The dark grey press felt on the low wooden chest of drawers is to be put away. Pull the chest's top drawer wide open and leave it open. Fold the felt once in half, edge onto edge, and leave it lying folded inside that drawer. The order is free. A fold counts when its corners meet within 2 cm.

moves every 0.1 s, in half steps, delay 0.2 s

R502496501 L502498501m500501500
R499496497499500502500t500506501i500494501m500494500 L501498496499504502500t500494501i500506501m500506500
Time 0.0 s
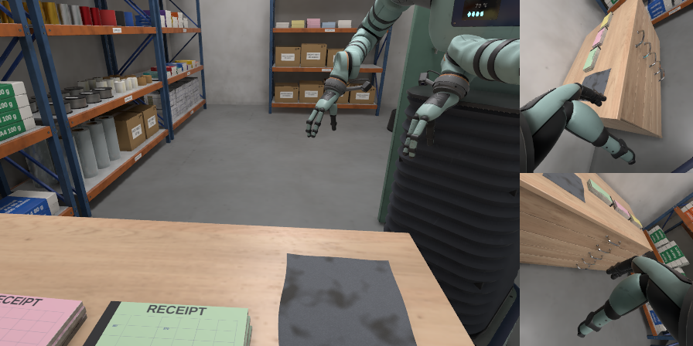C524 R545567478500600500424500435081t513490603i518589604m503590605e595500556 L584556411500600500576500565081t513510603i518411604m503410605e611506353

R492496493497498503500t500511501i500489501m500488500 L501496492500508506500t500489501i500511501m500512500
R488494492t500511501i500488501m500488500 L499496485501514511500t500489501i500512501m500512500
R488494492497498503500t500512500i500489500m500488500 L495496477499520516500t500488500i500511500m500512500
R485494489494498504500t500511500i500489500m500488500 L494496473499524521500t500488500i500511500m500512500
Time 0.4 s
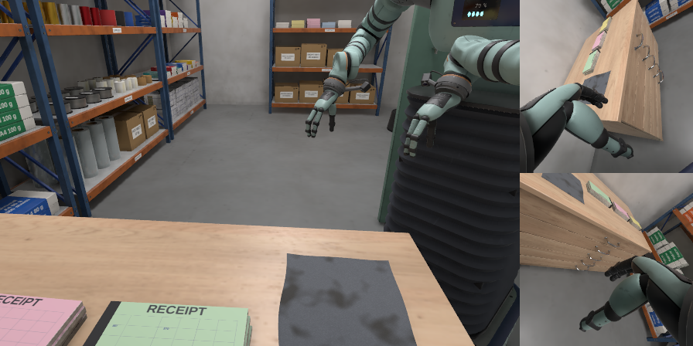C524 R544566477499600499424498435072t513497605i518580606m503582605e595501556 L583556410497600500579502561071t513503605i518419606m503419605e612506352

R479492487494496504500t500506500i500497500m500498500 L493498470499526521500t500495500i500501500m500504500
R474492483494496504500t501519498i500488499m500493499 L494498468499528523500t500489500i500507500m500504500
R470492482492496506500t500503500i500498500m500497500 L494496468501530523500t500498500i500502500m500502500
R466490481491494508500t501512498i500491499m500493499 L492496468501530523500t500496500i500504500m500504500
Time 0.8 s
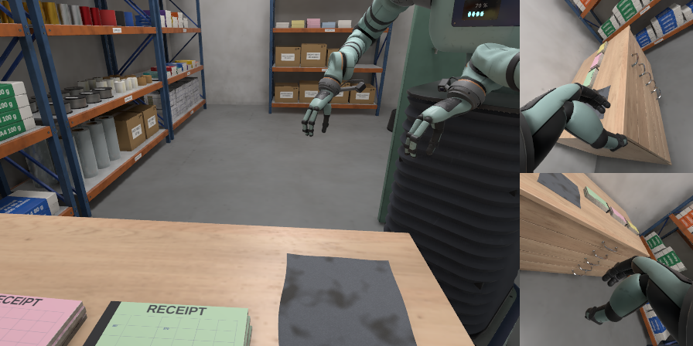C524 R539565474496600495426494433051t513508605i518571606m503572605e591502555 L581555404483598501588515545051t513492605i518428606m503429605e622508343

R465490478491494510500t500494500i500503500m500499500 L492496468500530525500t500494499i500504499
R463490477491494510500m500501500 L494498468500530525500t501480496i500513498m500507499
R461490477489494507500t499493501 L492498468501530523500t500495499i500504499m500503499
R461490477489496507500 L490498465499528523500t500506501i500497501m500499500
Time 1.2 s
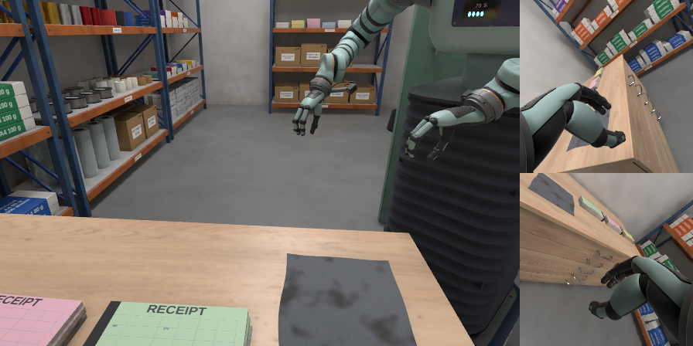C524 R531564469491599488429485431038t513516604i518565605m503566605e585503554 L578555397466594506592532524039t513485604i518434605m503433605e637506332

R461490477491496510500 L490496465499528523500m500497501
R461490477491494510500 L492496466501530523500
R461490477489494507500 L490498465501532523500i500499500
R463490477489494507500 L488498465498532520500
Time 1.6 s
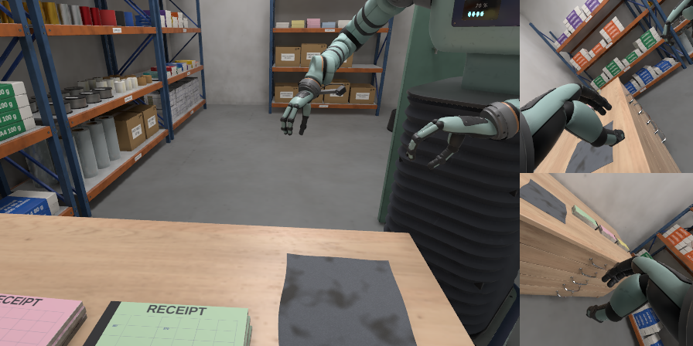C524 R522563463486597480433476429045t513510605i518568605m503568605e578505551 L576554390453587514588547503040t513486605i518434606m503434605e648500324

R461490479491494510500 L488498465496532518500
R461490479491494510500 L487498464494534517500e530492493
R463490477489494509500 L487498462493534515500e525496495
R461490477489494509500 L488500460492534510500e506488496
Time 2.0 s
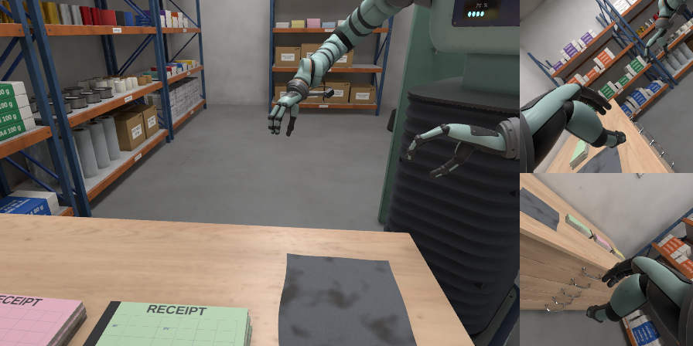C524 R513561458482594472439467428045t513510605i518568605m503568605e571506549 L573554383445580525578560481042t513488605i518434606m503433606e657496321

R461490477489496507500 L486502460489534507500e468460489
R461490477491496508500 L485500463485534506500e434436489
R461490479491494510500 L484500465484534503500
R461490479489494509500 L484498465482534498500
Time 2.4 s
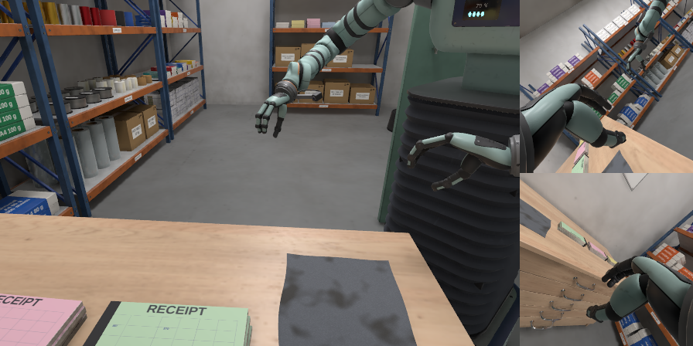C524 R504559452478591464444458429045t513510605i518568605m503568605e564507545 L570555374447578532566562457042t513488605i518434606m503433606e657492319

R461488477489494507500 L486498466480532496500
R463488477491494508500 L488500467479530493500
R463490477491494508500 L487500468477530493500
R461490479489494509500 L485500468474528489500
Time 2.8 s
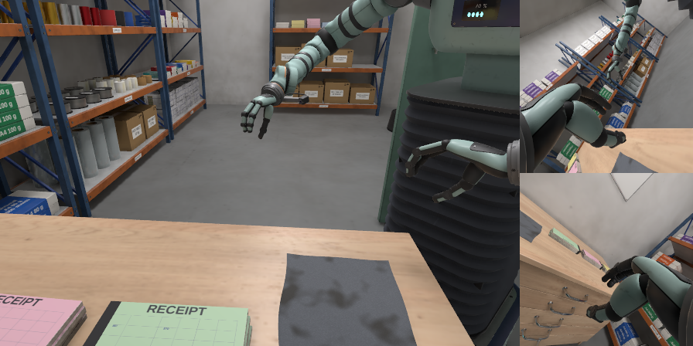C524 R495558447475586456450450430045t513510605i518568605m503568605e556507541 L566556366456583533553554435042t513488605i518434606m503433606e642477319

R461490479489494509500 L485500470472524489500
R461490477491494508500 L486500472472522489500e451470526
R463490477491496508500 L488500473473522487500e461482523
R463488477491496508500 L488502473473524487500e462484525
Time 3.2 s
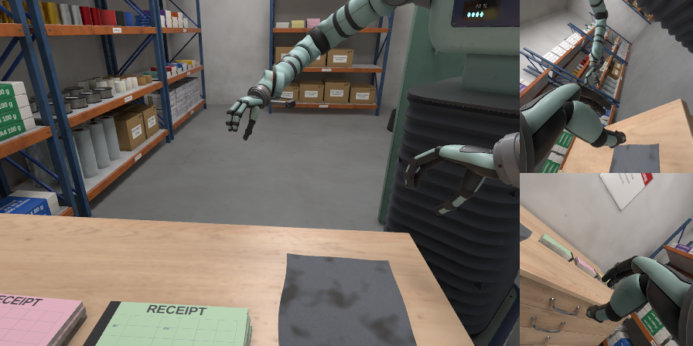C524 R486556441472581448456441432045t513510605i518568605m503568605e548507536 L563557358468592524541536416042t513488605i518434606m503433606e629467324

R463490477491494508500 L487502475472522489500e462490525
R461490477489494507500 L487502475472522489500e464494526
R463488477489494509500 L488502473473522487500e466498527
R467490479491496508500 L490504473473522487500e466504527
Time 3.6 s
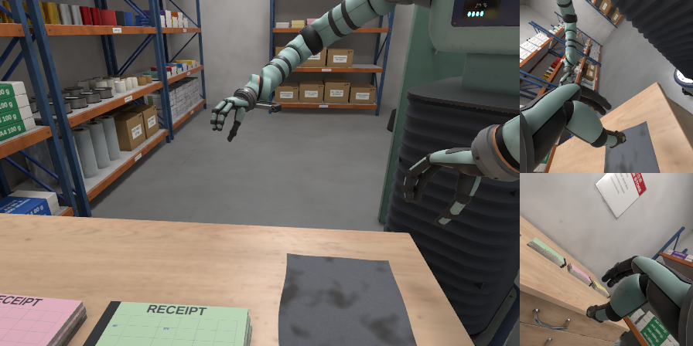C524 R477555436470575441463434435045t513510605i518568605m503568605e541506529 L560558352480598509528514405042t513488605i518434606m503433606e621464329

R469490479494496506500 L488502473472522489500e468506527
R472492482494496506500 L488502473472522489500e470510528
R475492486494496506500 L490504473472522489500e470516528
R481492487494498504500 L491504476472520489500e470518526
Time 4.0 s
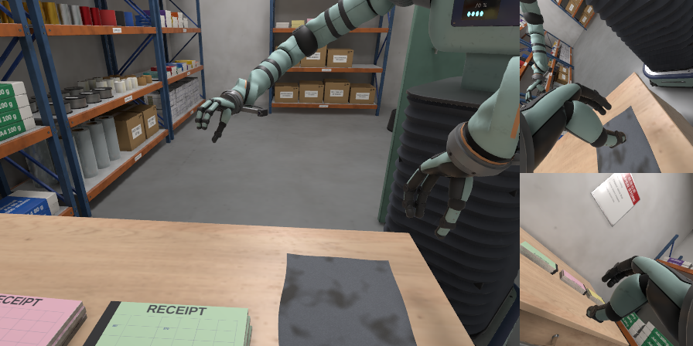C524 R469553431469569435469428438045t513510605i518568605m503568605e535506521 L558559345490599491511492401042t513488605i518434606m503433606e614463334

R486492491497498503500 L492502479476518490500e475518525
R490494492497498503500 L495502484482516492500e480518521
R490494491497498503500 L497500489487510494500e486516517
R494496494 L499498496492506498500e491512510
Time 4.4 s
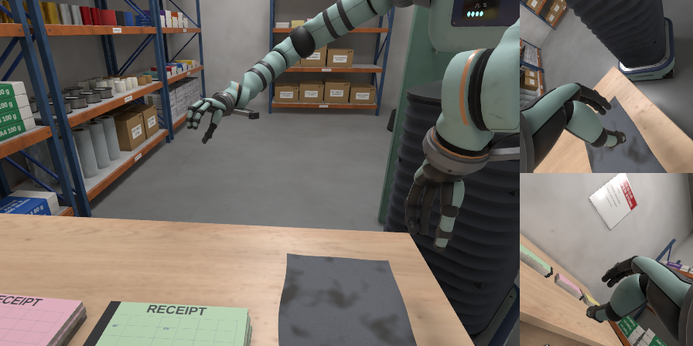C524 R464552428469565431473424441045t513510605i518568605m503568605e531507514 L555561338496596472493472404042t513488605i518434606m503433606e608467340

L501496498
hold
hold
hold
hold
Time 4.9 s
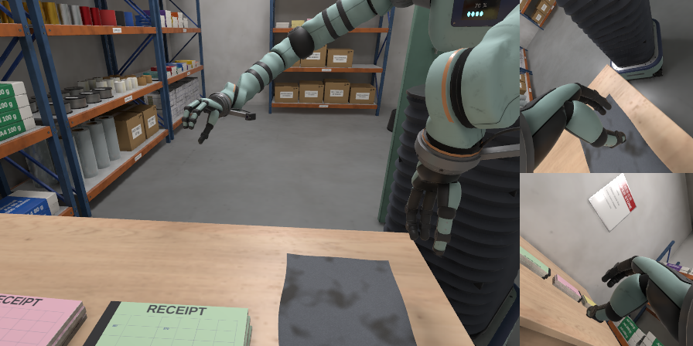C524 R463552427469565430474424441045t513510605i518568605m503568605e531507512 L555561337497595469490469405042t513488605i518434606m503433606e607467341

hold
R504492499 L506496502
hold
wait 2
L503494499
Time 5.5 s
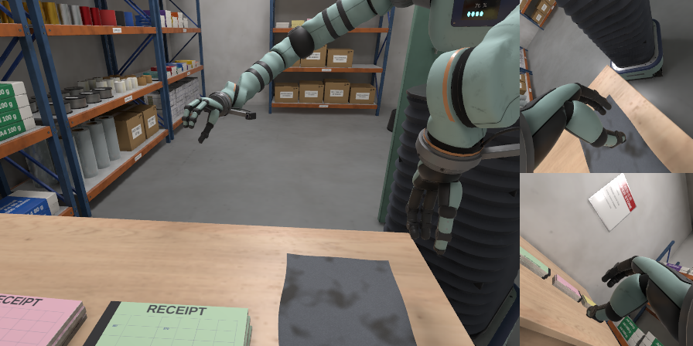C524 R463552427469565431473424441045t513510605i518568605m503568605e531507513 L555561338497595469490469405042t513488605i518434606m503433606e607467341

R504500501
R504506501e501516496 Le497502497
R503512499e499524497 L504496501e498502493
R503516499e496526499 Le497502489
R503518499e496526501 Le497500489
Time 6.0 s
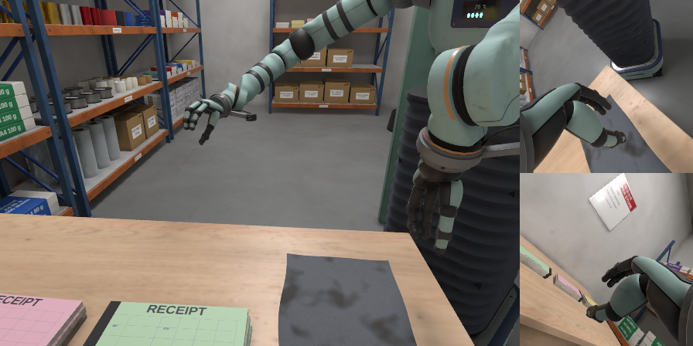C524 R463554427469565431473424441045t513510605i518568605m503568605e531509513 L555561338497595469490469405042t513488605i518434606m503433606e607467340

R502522501e496530501 Le497500489
R502524501e496534501 Le498500487
R504528501e495536503 L504492501e499502485
R503530499e495540503 Le499504485
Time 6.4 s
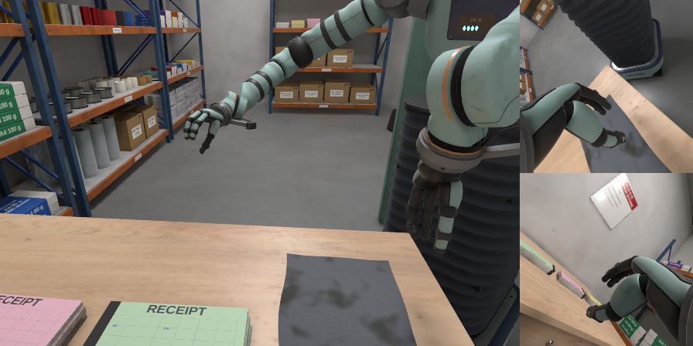C524 R463559427469565431473424441045t513510605i518568605m503568605e531515513 L555561338496595469490469405042t513488605i518434606m503433606e607466338

R503532499e493544502 L503494499e499506485
R502536501e494546504 Le501508485
R502538501e492548504 Le501508485
R503538499e492548504 Le501510485
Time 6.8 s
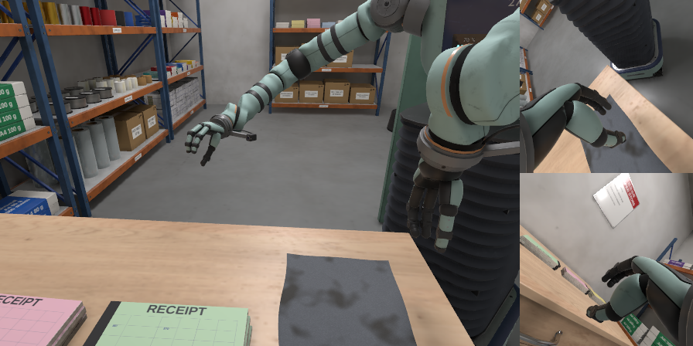C524 R463568427469565431473424441045t513510605i518568605m503568605e530523515 L555560338496595469490469405042t513488605i518434606m503433606e608465334

R502538501500500500500e492550504 Le502512486
R502538501e494550504 Le502514486
R504540499e493550502 Le504518487
R504540499498500499500e493548502 Le504518489
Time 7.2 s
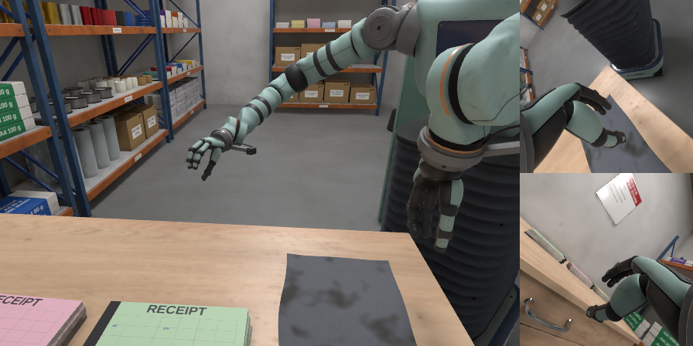C524 R463578427469565431473424440045t513510605i518568605m503568605e529534517 L555560338496595469490469405042t513488605i518434606m503433606e609466331

R502538501e493548502 Le504520489
R502536501e493548502 Le504522489
R503532499e493546502 L503498499e504524489
R503530499e492544504 Le503526490
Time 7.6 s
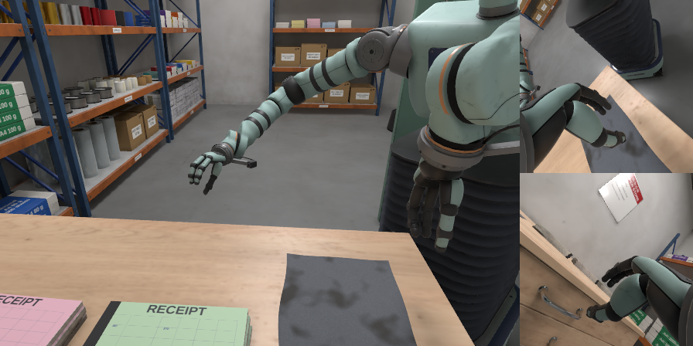C524 R463588427469565431473424441045t513510605i518568605m503568605e528544518 L555560338496595469490469405042t513488605i518434606m503433606e611469328

R502528501e492542504 L502498501e505526491
R502526501e495538503 Le503526490
R503520499e496534501 L502498501e502524492
R502516501499500502500e496528499 Le500522494
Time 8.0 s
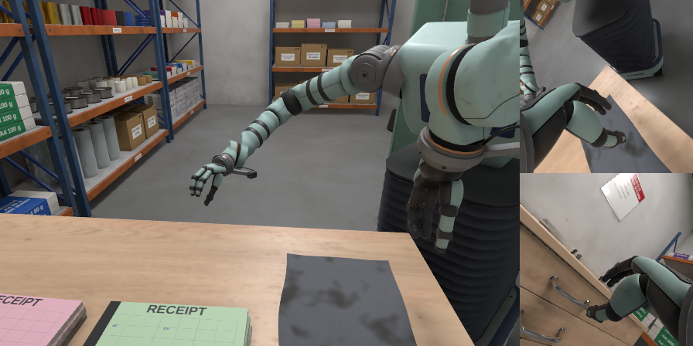C524 R463595427469565431473424441045t513510605i518568605m503568605e527553520 L555561338496595469490469405042t513488605i518434606m503433606e614473326

R502512501e494524498 Le497520495
R502510501e497520497 L503500499
R503508499e497518497 L503502499
hold
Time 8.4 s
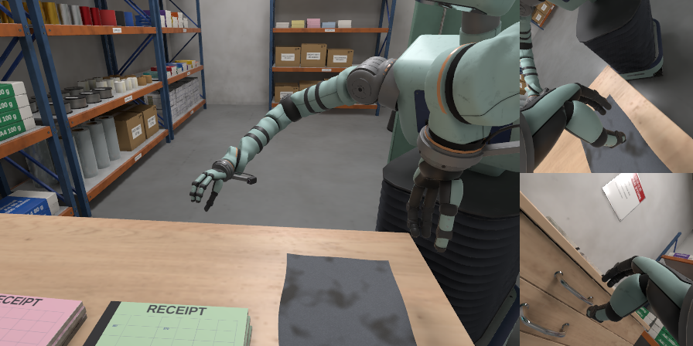C524 R463599427469565431473424441045t513510605i518568605m503568605e527559521 L555560338496595469490469405042t513488605i518434606m503433606e616476324

R502498501499500502500
hold
R504498501
hold
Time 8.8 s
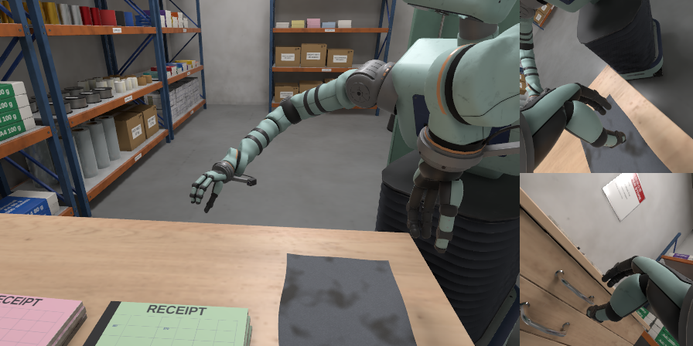C524 R463600427468564430474423441045t513510605i518568605m503568605e527561522 L555560338496595469490469405042t513488605i518434606m503433606e616478324

hold
E501497
E506481
E513457
E518441
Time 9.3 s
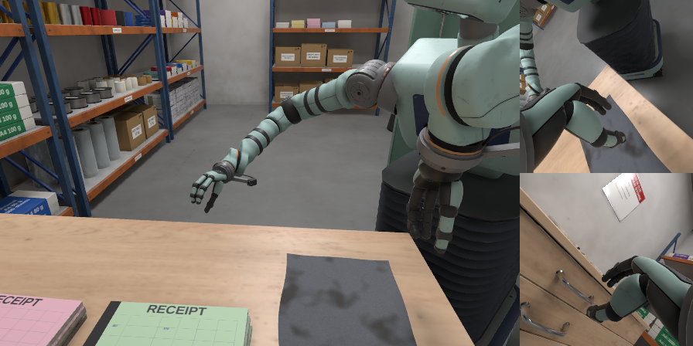C524 R463600427468564430474423441045t513510605i518568605m503568605e527561522 L555561338497595469490469405042t513488605i518434606m503433606e616478324

E516446
hold
hold
hold
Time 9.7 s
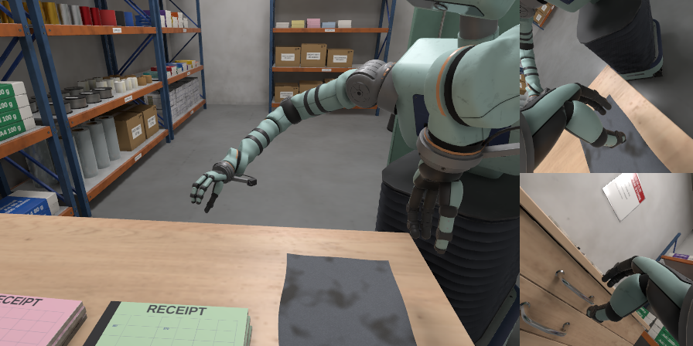C524 R463600427468564430474423441045t513510605i518568605m503568605e527561522 L555561338497595469490469405042t513488605i518434606m503433606e616478324

hold
hold
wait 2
R495500487
R485504474
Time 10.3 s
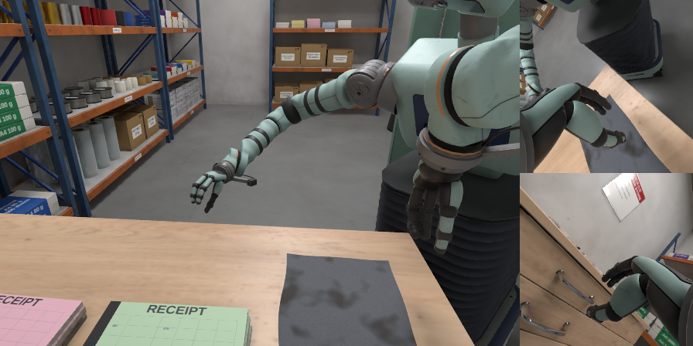C524 R463600427468564430474423441045t513510605i518568605m503568605e527561522 L555561338497595469490469405042t513488605i518434606m503433606e616478324

R478508460
R470512448
R466518440
R466522440
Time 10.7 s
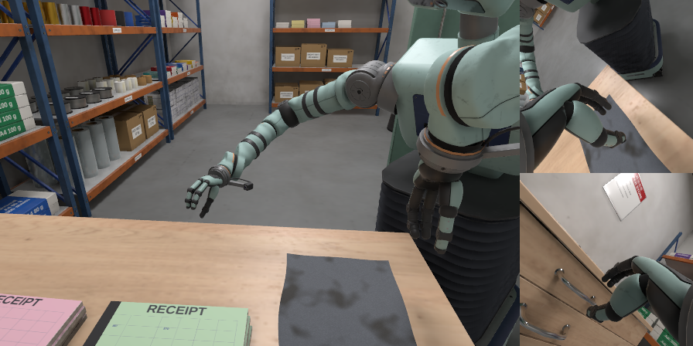C524 R460602421468564430474423441045t513510605i518568605m503568605e523564517 L555561338497595469490469405042t513488605i518434606m503433606e616478324

R474524448
R482524460
R488522471
R491516479
